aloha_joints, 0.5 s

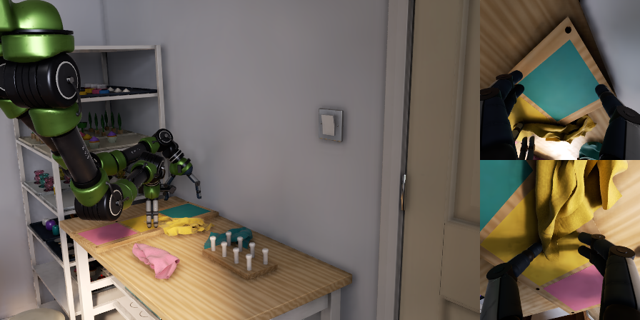R joints -40 23 77 19 -63 155, 515 189 818, -2 4 -100, -46 -89 -3, 55, tips 0 -37 146, 12 36 147, -12 36 147. L joints 11 31 71 -149 75 -50, 696 283 852, 0 -1 -100, 78 -62 1, 112, tips 0 65 145, 12 -64 147, -12 -64 147. Torso joints 601. Base. Camera -204 -1303 1383, 59 78 -21, 80 -60 -3
[0.189, 0.538, 1.248, -2.607, 1.317, -0.870, 0.89, 0.000, 0.065, 0.145, 0.012, -0.064, 0.147, -0.012, -0.064, 0.147, -0.694, 0.408, 1.352, 0.327, -1.106, 2.707, 0.44, 0.000, -0.037, 0.146, 0.012, 0.036, 0.147, -0.012, 0.036, 0.147, 0.601, 0.000, 0.000, 0.000]

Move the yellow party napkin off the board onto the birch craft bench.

[0.189, 0.540, 1.244, -2.606, 1.316, -0.871, 0.89, 0.000, 0.065, 0.146, 0.012, -0.064, 0.147, -0.012, -0.064, 0.146, -0.690, 0.407, 1.342, 0.339, -1.097, 2.700, 0.44, 0.000, -0.037, 0.146, 0.012, 0.036, 0.147, -0.012, 0.036, 0.147, 0.601, 0.000, 0.000, 0.000]
